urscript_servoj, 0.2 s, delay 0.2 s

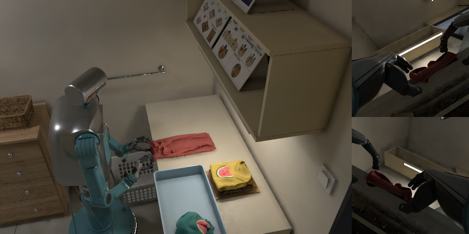R joints 10 15 -64 73 -138 -72 145, 389 -7 -13, 93 37 -9, 8 3 100, 57, tips 15 11 124, 21 83 125, 4 83 126. L joints -6 22 -34 80 21 67 -10, 389 138 -15, 92 -38 -9, -8 3 -100, 57, tips 15 -11 125, 21 -83 126, 4 -83 125. Torso joints 263. Base. Camera 295 -1434 1378, 14 79 -60, 98 -20 -3
servoj([0.1710, 0.2634, -1.1248, 1.2808, -2.4029, -1.2623, 2.5223]) # right
rq_move(103) # right
set_thumb([0.015, 0.011, 0.124]) # right
set_index([0.021, 0.083, 0.125]) # right
set_middle([0.004, 0.083, 0.126]) # right
servoj([-0.1047, 0.3908, -0.5979, 1.4038, 0.3648, 1.1769, -0.1709]) # left
rq_move(103) # left
set_thumb([0.015, -0.011, 0.125]) # left
set_index([0.021, -0.083, 0.126]) # left
set_middle([0.004, -0.083, 0.125]) # left
set_torso([0.263])
set_base([0.000, 0.000, 0.0000])

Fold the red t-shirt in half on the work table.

servoj([0.1922, 0.2476, -1.1226, 1.2618, -2.3955, -1.2517, 2.5275]) # right
rq_move(102) # right
set_index([0.021, 0.082, 0.125]) # right
servoj([-0.0850, 0.3776, -0.5996, 1.4009, 0.3640, 1.1566, -0.1730]) # left
set_thumb([0.015, -0.010, 0.125]) # left
set_index([0.021, -0.082, 0.126]) # left
set_middle([0.004, -0.082, 0.126]) # left
